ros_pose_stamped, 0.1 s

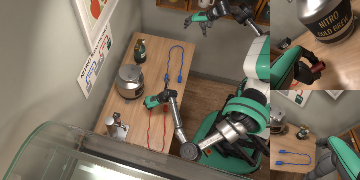R 479 -90 424, 0 0 -100, 100 0 0, 96, tips 15 -12 123, 21 106 124, 4 106 125, -13 107 122, -28 104 102. L 535 266 57, 0 0 -100, -88 -47 0, 17, tips 15 -27 125, 25 -58 125, 9 -61 125, -10 -40 60, -21 -40 54. Base. Camera 191 835 1441, 31 -38 -87, -83 -56 -5
right_pose: {position: {x: 0.4788, y: -0.0904, z: 0.4241}, orientation: {x: -0.707, y: -0.707, z: 0.000, w: 0.000}}
right_gripper: {position: 0.0960}
right_thumb: {thumb_x: 0.0150, thumb_y: -0.0119, thumb_z: 0.1231}
right_index: {index_x: 0.0211, index_y: 0.1056, index_z: 0.1242}
right_middle: {middle_x: 0.0040, middle_y: 0.1062, middle_z: 0.1253}
right_ring: {ring_x: -0.0125, ring_y: 0.1067, ring_z: 0.1216}
right_little: {little_x: -0.0281, little_y: 0.1044, little_z: 0.1022}
left_pose: {position: {x: 0.5349, y: 0.2663, z: 0.0567}, orientation: {x: 0.857, y: -0.515, z: 0.001, w: 0.001}}
left_gripper: {position: 0.0171}
left_thumb: {thumb_x: 0.0146, thumb_y: -0.0275, thumb_z: 0.1245}
left_index: {index_x: 0.0248, index_y: -0.0585, index_z: 0.1254}
left_middle: {middle_x: 0.0091, middle_y: -0.0608, middle_z: 0.1248}
left_ring: {ring_x: -0.0095, ring_y: -0.0399, ring_z: 0.0597}
left_little: {little_x: -0.0210, little_y: -0.0397, little_z: 0.0540}
base: {forward: 0.0000, left: 0.0000, turn_left: 0.000}

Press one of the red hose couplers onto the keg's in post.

right_pose: {position: {x: 0.4787, y: -0.0903, z: 0.4241}, orientation: {x: -0.707, y: -0.707, z: 0.000, w: 0.000}}
left_pose: {position: {x: 0.5368, y: 0.2611, z: 0.0683}, orientation: {x: 0.850, y: -0.526, z: 0.000, w: -0.021}}
left_gripper: {position: 0.0000}
left_thumb: {thumb_x: 0.0198, thumb_y: -0.0684, thumb_z: 0.1064}
left_index: {index_x: 0.0199, index_y: -0.0382, index_z: 0.1166}
left_middle: {middle_x: 0.0053, middle_y: -0.0423, middle_z: 0.1155}
left_ring: {ring_x: -0.0095, ring_y: -0.0409, ring_z: 0.0574}
left_little: {little_x: -0.0207, little_y: -0.0394, little_z: 0.0525}
base: {forward: 0.0000, left: 0.0000, turn_left: -0.001}
